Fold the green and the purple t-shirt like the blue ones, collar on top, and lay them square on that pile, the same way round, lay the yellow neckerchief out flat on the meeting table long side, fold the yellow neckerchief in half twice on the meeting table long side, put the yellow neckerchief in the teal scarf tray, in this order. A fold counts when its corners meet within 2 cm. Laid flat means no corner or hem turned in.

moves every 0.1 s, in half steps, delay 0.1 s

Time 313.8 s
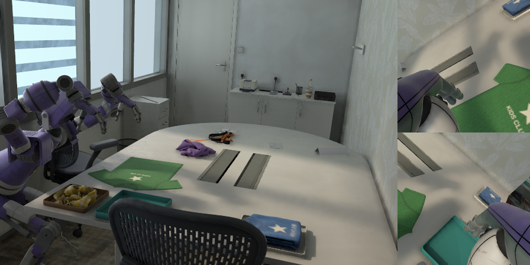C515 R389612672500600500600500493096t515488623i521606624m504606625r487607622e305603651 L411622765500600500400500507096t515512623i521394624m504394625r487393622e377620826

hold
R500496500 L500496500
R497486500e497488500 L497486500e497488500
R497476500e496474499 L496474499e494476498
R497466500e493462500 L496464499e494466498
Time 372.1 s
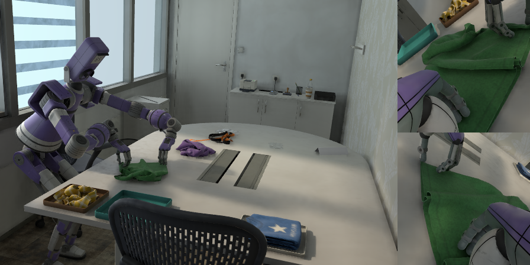C515 R403688780500600500591500458031t515524624i521570625m504570625r487571621e359648718 L458688797500600500530500595031t515476625i521430625m504430625r488429622e408629857

hold
hold
Rt501499500
Rt501503500i501498500m500498501r500498500 Lt500496499i500502500m500503500r500503500
Rt501505500i500495500m500496500r500495500 Lt500494500i500504500m500505500r500505500
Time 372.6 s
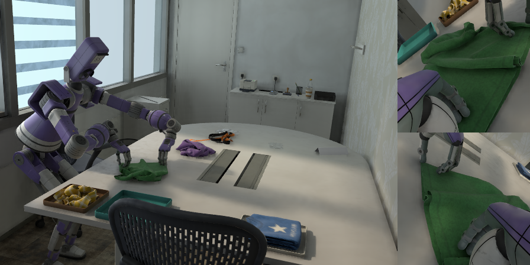C515 R403689780501600500591499458031t514524624i521570625m504570625r487571621e358648718 L458689797500600500530500595031t515476625i521430625m504431625r488429622e408629857

Rm500495500 Li500504500r500505500
Rt500504500i500495500m500495500r500495500 L500504503t500496500i500504500m500505500r500505500
Rt500504500i500495500m500496500r500495500 Lt500495500i500504500m500505500r500505500
Rt500504500i500495500m500496500r500495500 Li500504500m500505500r500505500
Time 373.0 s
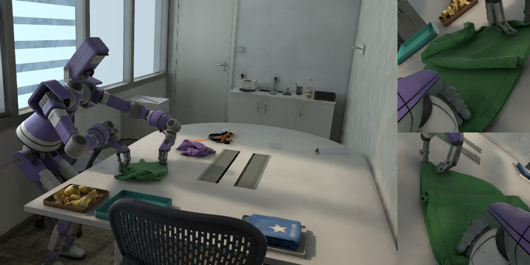C515 R403689780501600500591499458020t515529624i521564625m504564625r487564621e358648718 L458689797500600500530500595019t515470624i521435625m504437625r488436622e408629857

Rt500504500i500495500m500496500r500495500 Lt500496500i500504500m500505500r500506500
Rt500504500i500495500m500496500r500495500 Lt500495500i500504500m500505500r500506500
Rt500504500i500495500m500496500r500495500 Lt500495500i500504500m500505500r500506500
Rt500504500i500495500m500496500r500495500 Lt500495500i500504500m500505500r500506500
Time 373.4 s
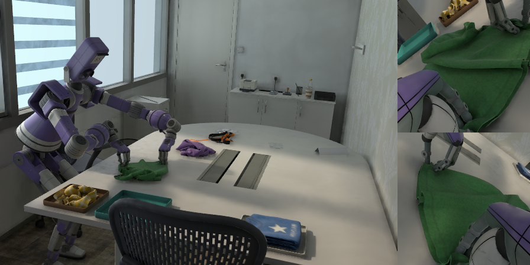C515 R403689780501600500591499458011t515533624i521558625m504559625r487559621e358648718 L458689797500600500530500595009t515466625i521440625m504442625r488442622e408629857

Rt500504500i500495500m500496500r500495500 Lt500495500i500504500m500505500r500506500
Rt500505500i500495500m500496500r500495500 Lt500495500i500505500m500505500r500506500
Rt500505500i500495500m500496501r500495500 Lt500493500i500505500m500505500r500505499
Rt500506500i500495499m500496501r500495500 Lt500495499i500506499m500506499
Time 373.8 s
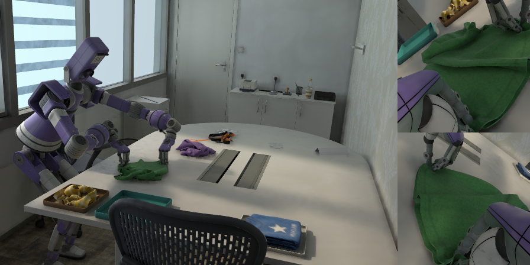C515 R403689780501600500591499458001t515537625i521552626m504554625r487552622e358648718 L458688797500600500530500595001t515462626i521444626m504447626r488451622e408629857

Rt500503499i500495498m500495500r500496500 Lt500497499i500507499m500502499
Rt500502499i500497499m500494500 Li500508498
Rt502520493i499489496m500495497 Lt500494498i500505499m500503499
Rt504537483i498480491m501492495 Lt502475491i498511495m501508496
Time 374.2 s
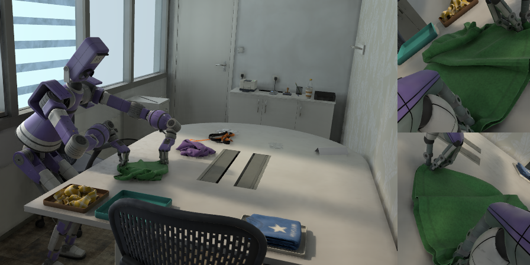C515 R403688780501600500591499458000t515536625i521550625m504549626r487547622e358648718 L458688796500600500530500595001t515464626i522448626m504448626r488453621e408629857

Rt507549471i496472485m501489492 Lt505460480i497520490m501513494
Lt507450470i497527485m502516491
hold
R503500495499498502500 L502500501500498500500
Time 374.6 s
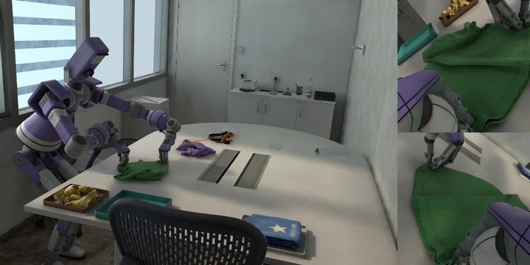C515 R403689780501600500591500458000t515539625i522550626m507550625r487547622e358648718 L458688797500600500530500595000t515462626i522448626m502450626r488453621e408629857

R509488487499494502500i496472484 L504484505499494502500e502488518
R517468476500488500500 L507468507497486500500i497528485m503514492
R523450467501482498500 L511452508497480500500
R527442465500480500500 L512444511496478502500
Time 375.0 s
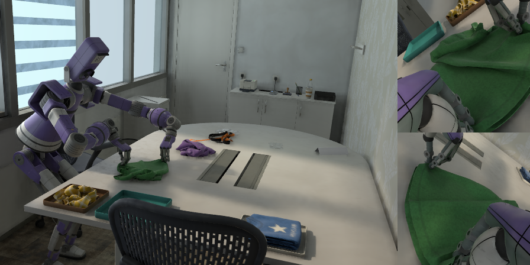C515 R406684776500600500593500464000t515540625i522551626m507551625r487547622e358645715 L459684798500600499523501597000t515459625i522447626m504452625r488453621e408627861

R533438464500478500500e493446458 L516438509494478501500
R534440465501480498500e492446463 L514440508494478501500
R534440465501482496500 L512440504493480500500
R533442467499484494500 L510442500491482499500
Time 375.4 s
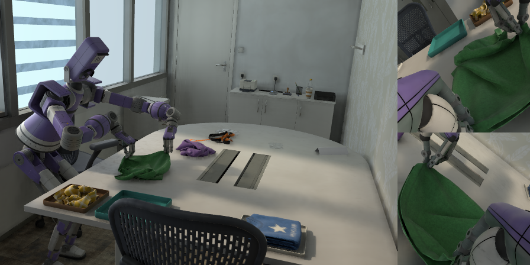C515 R413671769501600500598499479000t515540625i522551626m507551625r487547622e356634706 L462670799500600495506505600000t515459625i522447626m504452625r488453621e409623869

R534442470499488492500 L513442499490482497500
R535440471501488488500 L514442500488482499500e500474524
R538440471499488487500 L514440500488482499500e498474523
R538442473499490487500 L515440503490482497500
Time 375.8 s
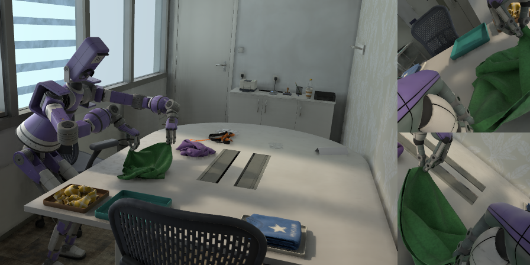C515 R420659763507600500599493489000t515540625i522551626m507551625r487547622e353626701 L465659799502599488494512599000t515459625i522447626m504452625r488453621e409618875

R540440474501490488500 L518440503490482497500
R540440474501488488500 L518442503490482497500
R540438474499488487500 L516438502490482497500m501513492
R538438473499490487500e497470490 L516438502490482497500
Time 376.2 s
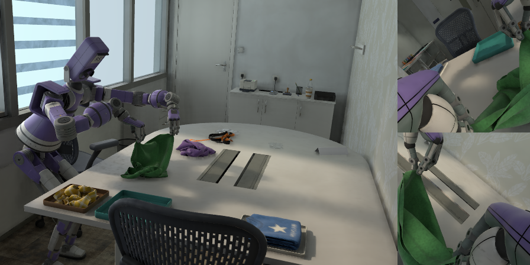C515 R430644756517599501599483498000t515540625i522551626m507551625r487547622e352620698 L469644799506598480479521596000t515459625i522447626m504452625r488453621e408614879

R540438472501490488500 L517440500488482496500
R541440473501488488500 L517440500490484497500
R542442476499488487500 L520440502490482497500
R542442476499490487500 L522442501490482497500e499476504
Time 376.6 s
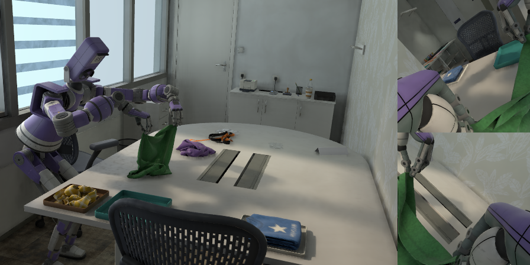C515 R438632751524597503597476506000t515540625i522551626m507551625r487547622e352615697 L472632799511596474469528591000t515458625i522447626m504452625r488453621e408610881

R543444477501492488500m498487493 L522446501488484496500e498476506
R546442476502492487500 L523444499489484495500
R546444476502494487500 L523444499490486493500
R545444475502496487500 L522444496490486493500
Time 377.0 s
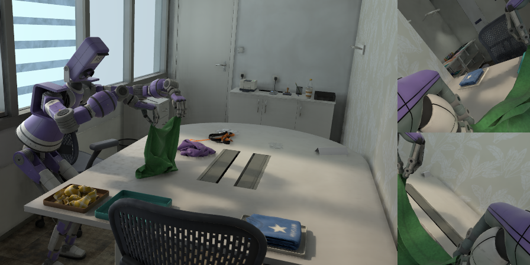C515 R448619746533594505594467512000t514541624i522551626m503550625r487547622e354611698 L477619799517593468458536583000t515458625i522447626m504452625r488453621e408605882

R543446474503496485500 L526444494489486492500
R544444472503496485500 L527444492490486490500
R546444474503496485500 L526446491490486490500
R549444476503496485500 L527448490490486493500
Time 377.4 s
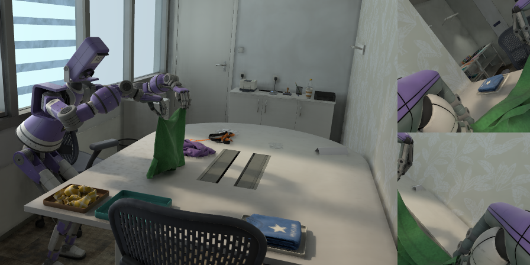C515 R459605739543590509589456515000t514541624i522551626m503550625r487547622e358608700 L484605797527589463452546574000t515458625i522447626m504452625r488453621e409601879

R548444477502496487500 L530446489490486493500e505470479
R549444479500496486500e528472522 L531444488490486490500
R549444479503496485500 L531446488490486490500
R549442479503496485500 L531444488490486490500
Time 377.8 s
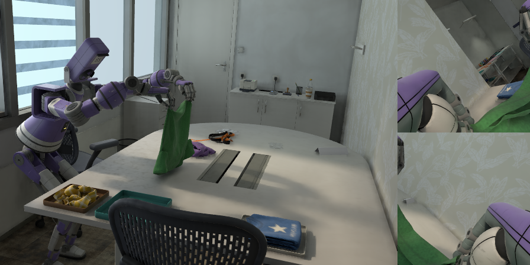C515 R471592734551585512583447518000t513541624i522551626m503550625r487547622e364604705 L491593794536584459447554565000t515458625i522447626m504452625r488453621e409595875

R551450480503496485500 L532448486489486492500
R551448480503496485500 L535448485489486492500
R554450479503498485500 L536446484491486491500
R550454481502498487500 L535452485491488491500
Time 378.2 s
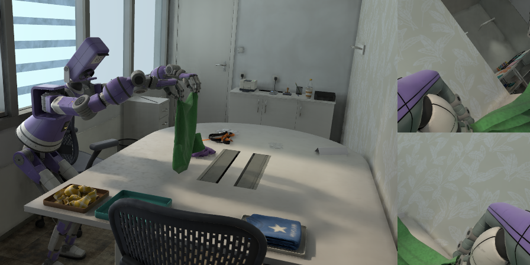C515 R482581730559579516577438519000t513541624i522551626m503550625r487547622e371597713 L499581791545578457444562555000t515458625i522447626m504452625r488453621e410590867

R539464486501498488500 L528462488493490493500
R526476491 L520476492496492495500
R512490496501500496500 L508486496
L501496498498498499500
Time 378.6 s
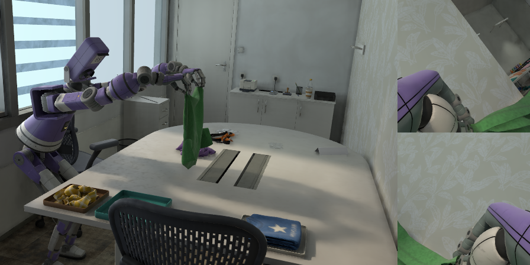C515 R490574727564575518572433519000t513541624i522551626m503550625r487547622e378589724 L504574789551575457444567549000t515458625i522447626m504452625r488453621e410585858

hold
L502502501
hold
hold
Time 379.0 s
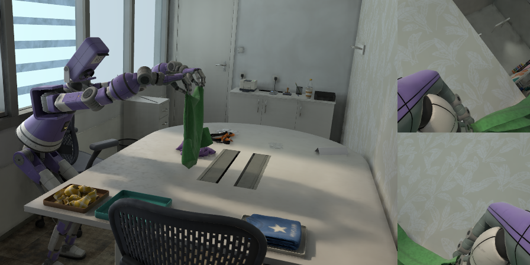C515 R490574727565574518571433519000t513541624i522551626m503550625r487547622e378589724 L504574789551574457443567548000t515458625i522447626m504452625r488453621e410585858

hold
hold
hold
hold
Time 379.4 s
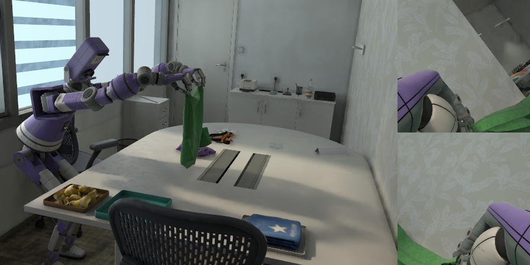C515 R490574727565574518571433519000t513541624i522551626m503550625r487547622e378589724 L504574789551574457444567548000t515458625i522447626m504452625r488453621e410585858

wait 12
R500500497499500502500
R502504494498504503500 L503504502502498504500
R503506490497506508500 L507506507505494506500
R502508487499506509500 L507508510505492506500
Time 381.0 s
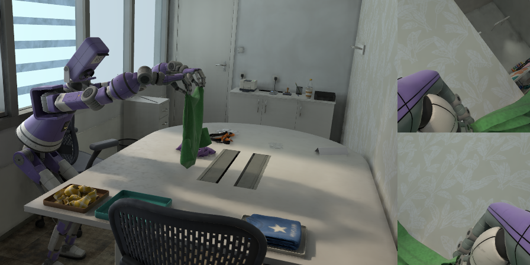C515 R490575727564575516573434519000t513541624i522551626m503550625r487547622e378588725 L505574789550576458442565548000t515458625i522447626m504452625r488453621e410585857

R501508488499506509500 L509510511505494506500
R502506494
R501502498499502502500 L502500501502498501500
hold
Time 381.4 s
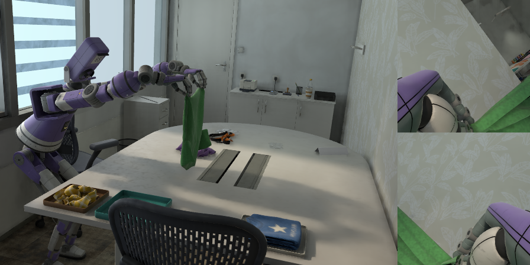C515 R490576724560579514577438517000t513541624i522551626m503550625r487547622e379585727 L506576791549579462438562548000t515458625i522447626m504452625r488453621e409583855

hold
hold
hold
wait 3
R489508502499500502500 L489510502
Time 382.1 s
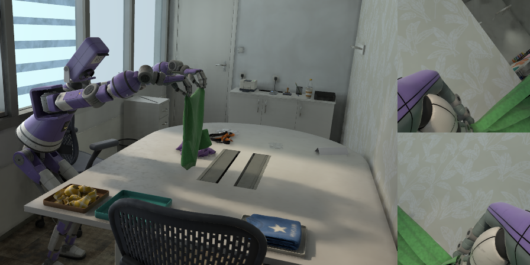C515 R490576724560579513577438517000t513541624i522551626m503550625r487547622e379585727 L506576791549579463438561548000t515458625i522447626m504452625r488453621e409583855

R477518505 L475520504502500504500
R464530509499500504500 L460532508504500505500
R453536511500500507500 L450538511504500505500
R450540511499498509500e463534445 L449540513504502508500e491514567
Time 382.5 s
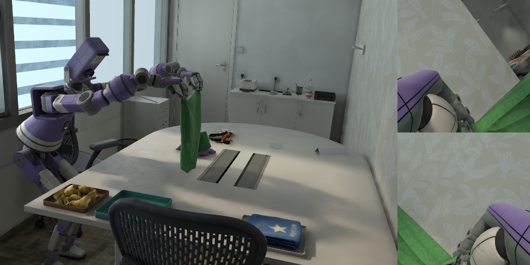C515 R484581726558580512579441517000t513541624i522551626m503550625r487547622e375593718 L499581792547581465436559549000t515458625i522447626m504452625r488453621e410586864

R450540511497498510500e464528455 L449538510506502509500
R449540510497496510500e463526459 L448540507506504509500
R450542511499496512500e467518464 L451540510506504509500
R449542513498496513500e464520467 L450540511507504510500
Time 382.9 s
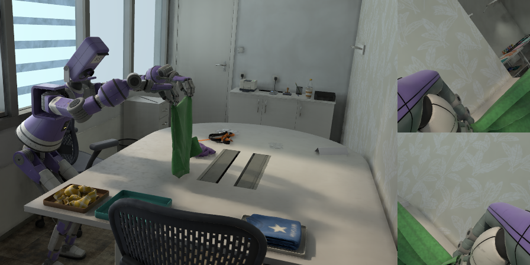C515 R474589728553584511582445519000t513541624i522551626m503550625r487547622e367600707 L489589794543584467434554552000t515458625i522447626m504452625r488453621e408589877

R449538513498496513500e468518472 L449540510507504510500
R448540512498496513500e465518473 L449542510507502510500
R449540510496496512500e462514473 L451540510507502510500
R449542510496498512500 L450540509507504510500
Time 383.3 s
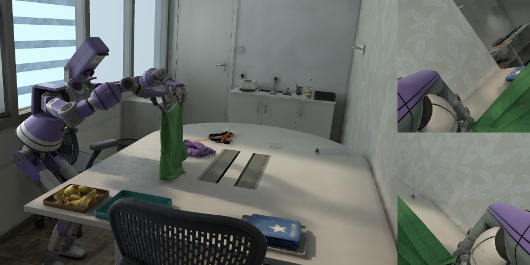C515 R461599731544589511586454522000t513541624i522551626m503550625r487547622e359604701 L477599797536589471431546556000t515458625i522447626m504452625r488453621e406591885

R450540511499498512500 L450540509507504510500t507455472
R452542513498496513500 L451542510507504510500
R452542513496496512500 L453542511507504510500
R453542511497496510500 L454542509507504510500
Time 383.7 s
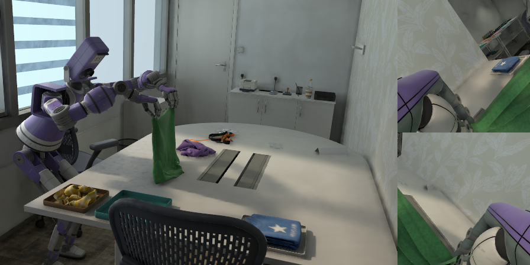C515 R450609734536593510589462524000t513541624i522551626m503550625r487547622e351607696 L465609800529593475430538560000t515457625i522446626m504452625r488453621e403594891

R453540508497494510500 L454542509509504509500
R453540508496494512500 L451542507509506509500
R453540511496496512500 L451542507509506509500
R452542513496496512500 L451546510507504510500e490506517
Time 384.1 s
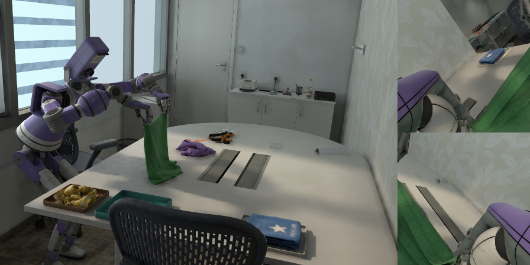C515 R439618736529595508591470528000t513541624i522551626m503550625r487547622e344609692 L455618802522595480430530565000t515457625i522446627m504452625r488453621e401596896

R453544511497494510500 L450548511507504510500e488504521
R456542510497494510500 L453542508507506507500
R455544512496494512500e473500490 L453544508509506509500
R456544513496496512500 L454544509509504509500
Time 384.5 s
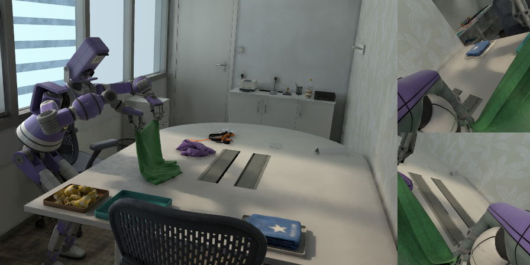C515 R429627739521598507592478533000t513542624i522551626m503550625r487547622e338612690 L444628804516598485431522569000t515457624i522446627m504452625r488453621e399598900

R455546512497496510500 L454546509509504509500
R454546509496494509500 L457546509509504509500
R454548509495494511500 L455546508507506510500
R454548509496494512500 L454546509509506509500
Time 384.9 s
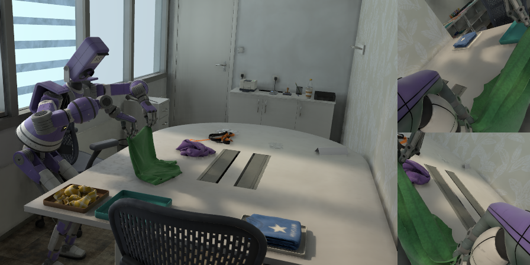C515 R420636741514599505592485536000t513542624i522551626m503550625r487547622e331612688 L435637806510599490432514572000t515456624i522446627m504452625r488453621e397601902

R453550511495494514500 L454550509509506509500
R455548512495494511500 L458548507509506509500
R456550513495494511500 L457548506509506509500
R459548510496494512500 L457546506509506509500
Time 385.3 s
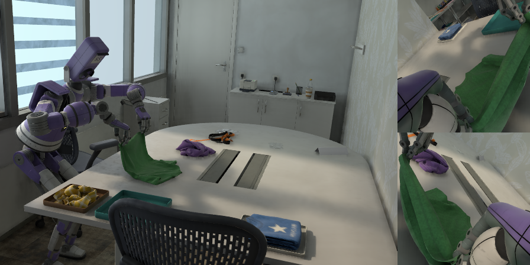C515 R409647743505600502591494540000t513542624i522552626m502550625r487547622e326613687 L425648809504600496434505575000t515456624i522445627m504452625r488453621e397604904

R460548508495496511500 L457548509509506509500e500508497
R459548510494496513500 L457550509509506509500
R458548512494494513500 L459548510510506507500
R458548512495492511500 L459548510510506507500
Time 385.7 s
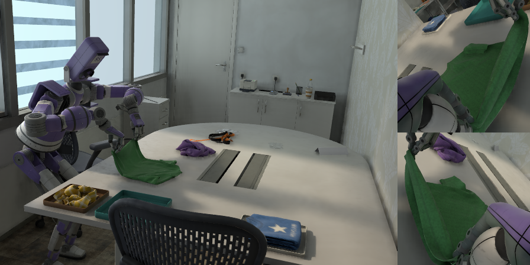C515 R398659746495600497590505544000t513542624i522552626m502550625r487547622e323615687 L414660811497600504438495579000t515455624i522445627m504452625r488453621e396607904

R456550510496494509500 L456548510510506507500
R455548512496494509500 L454548509510506507500t507459473
R456548510496492509500 L453546508510508507500
R459550510496492509500e493504500 L454550509508508506500
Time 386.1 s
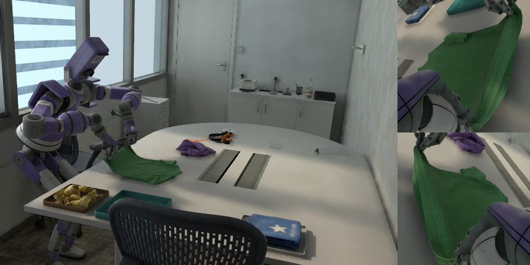C515 R390669748489599494587512548000t513542624i522552626m502550625r487547622e320617687 L405669813493599510442488580000t515454624i522444627m504454624r488453621e396611903

R461548509496494509500 L455548508508508506500m501508495
R468538507495494507500 L467538506508506506500i496532483e505514493
R474530506497496505500t508543473 L477528505505504503500t507463475e502508494
R488514504498498503500 L486516502
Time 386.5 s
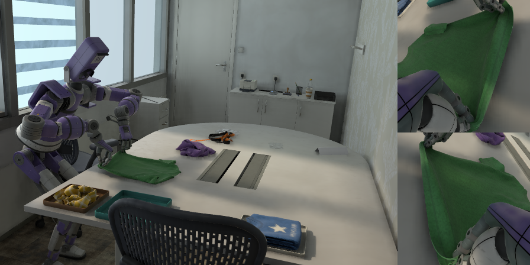C515 R380679750483598490583520552000t513542624i522552626m502550625r487547622e318618687 L395680815489598517447480583000t515449622i523443627m504456623r488453621e397616902

R496504502 L494506501502500501500
L500500500t507467477
hold
hold
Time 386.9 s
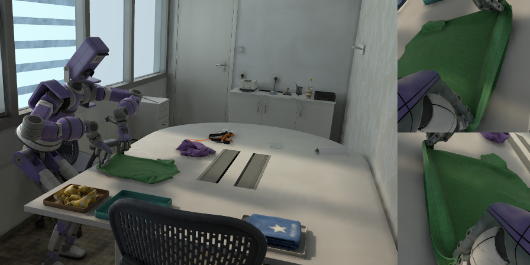C515 R379681750482598489583521552000t513542624i522552626m502550625r487547622e318619687 L394681816489598518448479583000t514446621i523444627m504457622r488453621e397617902

Lt507471479i495531484
hold
hold
hold
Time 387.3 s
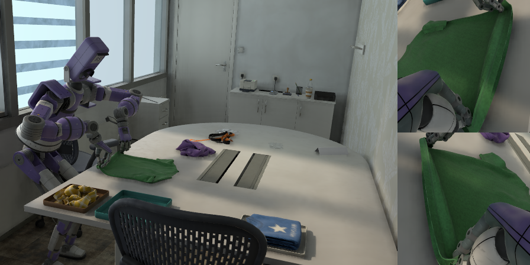C515 R379681750482598489583521552000t513542624i522552626m502550625r487547622e318619687 L394681816489598518448479583000t513442619i523448626m504459621r488453621e397617902

Li496527485
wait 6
R498506499502500497500 L499504502498500499500
R496512499505500493500 L496510502497500498500
R494518498506500492500 L493516503497500498500
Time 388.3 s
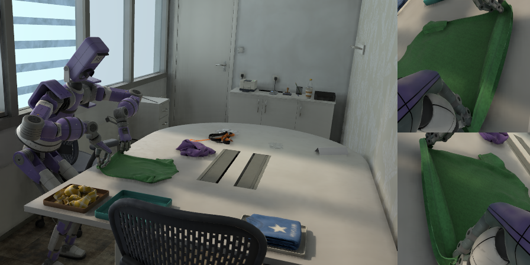C515 R379681750484598490583519552000t513542624i522552626m502550625r487547622e318619687 L394681816489598517448480583000t513442619i522448626m504459621r488453621e396617902

R493524500505500489500 L495518504495500497500
R491526499506500487500 L496518502495500497500
R491522499509500487500 L494518501495500497500
R491518499508500489500 L494516501
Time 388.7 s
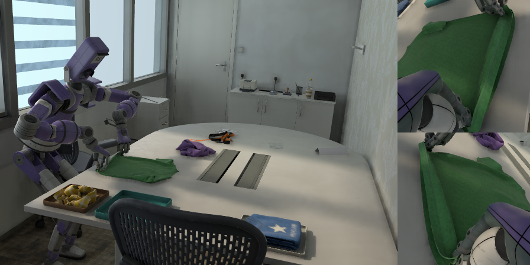C515 R378686750492600495584509553000t513542624i522552626m502550625r487547622e313618686 L393685816492599514447484583000t513442619i522448626m504459621r488453621e394620904

R494514498505500493500 L497512500497500498500
R498508499502500497500
hold
hold
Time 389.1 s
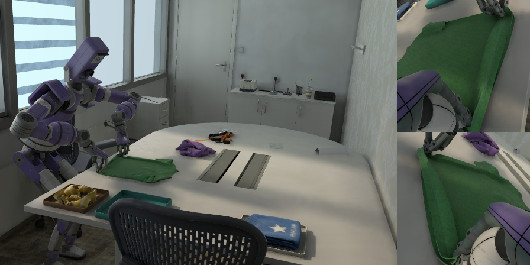C515 R377688750497600498584503554000t513542624i522552626m502550625r487547622e309616686 L392687816493599512447486584000t513442619i522448626m504459621r488453621e393622905

hold
R491506496i496471484
R483506490t506530484i497481491m502495496r500506501
R479506488t503503496i499504499m501509499r499518502 L500502500
R481504489t501483500i499517499m501518500r499520500
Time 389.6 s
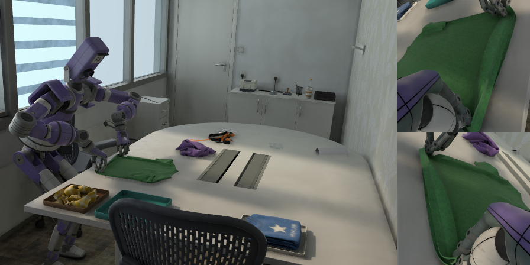C515 R376688749498600498584503554000t514542624i522552626m503551625r487548622e307615686 L392687816493599512447486584000t513442619i522448626m504459621r488453621e393622905

R487506491t501479501i499516499m501517501r501513499
R493504493t501480502i499516499m501512501r501509499
Rt500492500i499512499m500504500
Rt500499500i499509499
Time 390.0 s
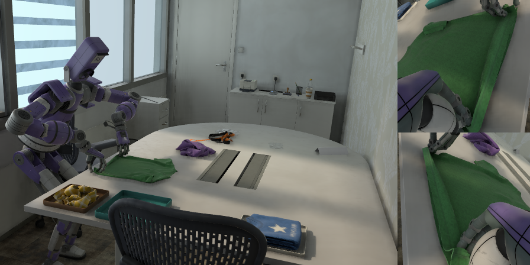C515 R373688748498600499584503554030t515524624i521569625m504570625r487568622e304612686 L392687816493599512447486584000t513442619i522448626m504459621r488453621e393622905

hold
Ri499502501
Ri500500501
R500500500499500502500t500501500i500502501r500499500
R503492500495498507500i501498501m500499500
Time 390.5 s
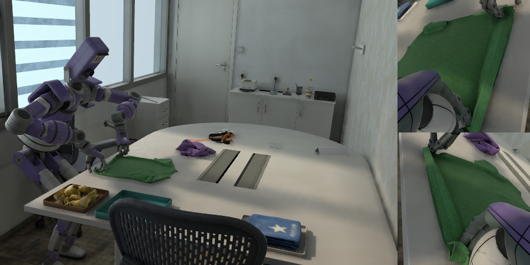C515 R372688748497600499584503554036t515523624i520576624m504571625r487571622e304612686 L392687816493599512447486584000t513442619i522448626m504459621r488453621e393622905

R505478503492498511500i501497501
R511464508487496518500i500496500
R516456512485492521500t500499500i500498500 Lm501505498
R520456514488492516500t500505500i500498500m500499500r500496500
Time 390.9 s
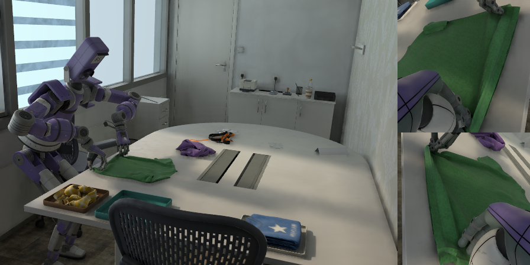C515 R373684748489599493583513555033t515524624i521573625m504570625r487571622e308614686 L392687816493599512447486584000t513441618i522451625m504459620r488453621e393622905

R527460514495494507500t500500501m500500501r500500499 Li497524487
R541464519500494500500t500504500i500498500m500499500r500497500 Lt508474481
R555468522505494496500t500498500m500501500r500502500
R569470524506494495500
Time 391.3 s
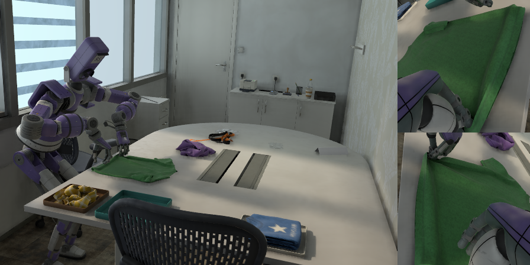C515 R379675751483598487579521558030t515525625i521571625m504570625r487569621e319618687 L392687816493599512447486584000t513441618i522451625m504459621r488453621e393622905

R579472527505494493500m500501500e569514517
R588474531505494493500e579512524
R593476534505496493500
R592478536505496493500
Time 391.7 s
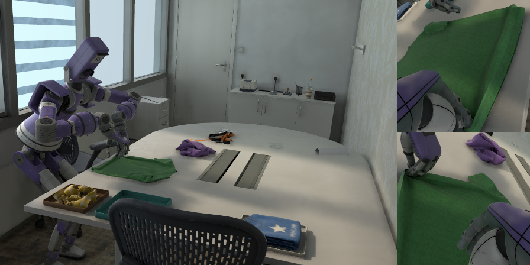C515 R394669756487599490577516562032t515524624i521570625m504570625r487570622e335622691 L392687816493599512447486584000t513441618i522451625m504459621r488453621e393622905

R590482539506494492500
R588490542506494492500
R577498540505494493500
R570500542503496492500
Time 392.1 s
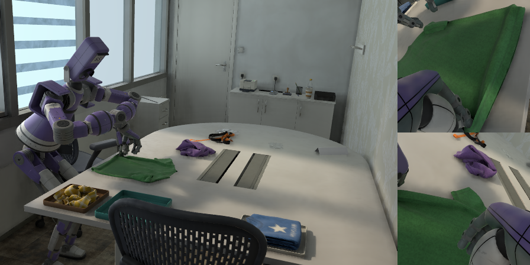C515 R417665766492600494574510566032t515524624i521570625m504570625r487570622e351625699 L392687816493599512447486584000t513441618i522451625m504459621r488453621e393622905

R565500546502496494500
R565502551502496497500e556500549
R562504551502496497500
R558508553502496497500
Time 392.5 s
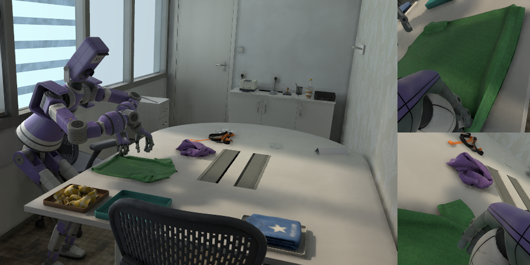C515 R432665776495600496572506569032t515524624i521570625m504570625r487570622e364626710 L392687816493599512447486584000t513441618i522451625m504459621r488453621e393622905

R558514556502494497500
R559516562502494497500
R559518566501496496500
R556522566501496496500
